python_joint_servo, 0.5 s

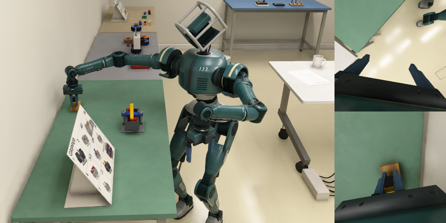R joints 74 76 -80 51 -89 83 -70, 407 -666 48, 1 1 -100, 71 -70 0, 18. L joints 85 45 -69 73 -99 106 -80, 551 325 174, 0 0 -100, -96 28 0, 110. Torso joints 362. Base. Camera 1655 977 1046, -71 -53 -46, -60 80 1
right.servo_j([1.285, 1.320, -1.398, 0.895, -1.552, 1.441, -1.223])
right.gripper.move(0.018)
left.servo_j([1.480, 0.786, -1.196, 1.275, -1.723, 1.845, -1.395])
left.gripper.move(0.110)
torso.move(0.362)
base.move(0.000, 0.000, 0.000)

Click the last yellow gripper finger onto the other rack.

right.servo_j([1.310, 1.334, -1.378, 0.897, -1.546, 1.473, -1.236])
right.gripper.move(0.007)
